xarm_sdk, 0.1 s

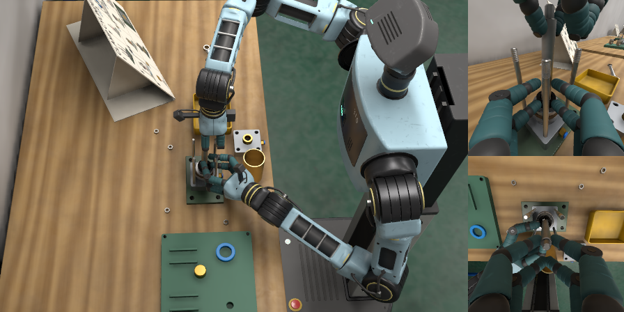R 439 -30 185, 0 0 -100, 1 -100 0, 9, tips 18 -12 130, 19 13 130, -19 4 130, -19 -5 130. L 444 -15 96, 69 -70 -18, -71 -71 0, 13, tips 18 15 131, 19 -15 131, -19 -15 131, -19 16 132. Base. Camera 497 816 1447, -7 -54 -84, -100 6 5
right.set_servo_cartesian([438.9, -30.1, 185.2, 179.8, 0.1, 0.6])
right.set_gripper_position(67)
right.move_thumb(18.5, -12.1, 129.7)
right.move_index(18.6, 13.0, 130.2)
right.move_middle(-18.6, 4.5, 129.5)
right.move_ring(-18.6, -4.8, 129.9)
left.set_servo_cartesian([444.1, -14.7, 95.5, 179.7, -79.9, -44.8])
left.set_gripper_position(100)
left.move_thumb(18.5, 14.7, 131.0)
left.move_index(18.6, -14.6, 130.9)
left.move_middle(-18.6, -14.6, 130.5)
left.move_ring(-18.6, 15.9, 131.9)
base.move(0.0, 0.0, 0.0)

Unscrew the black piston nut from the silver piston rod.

right.set_servo_cartesian([440.6, -19.4, 186.7, 179.8, 0.1, -34.9])
right.set_gripper_position(0)
right.move_thumb(18.8, 12.0, 115.7)
right.move_index(18.6, -25.9, 102.3)
right.move_middle(-18.6, -29.5, 101.3)
right.move_ring(-18.6, 30.4, 101.4)
left.set_servo_cartesian([445.1, -16.0, 95.1, 179.9, -80.1, -45.0])
left.set_gripper_position(103)
left.move_thumb(18.9, 15.0, 131.0)
left.move_index(18.6, -14.8, 131.0)
left.move_middle(-18.6, -8.8, 128.8)
left.move_ring(-18.6, 10.9, 129.9)
base.move(-0.1, 0.1, 0.0)
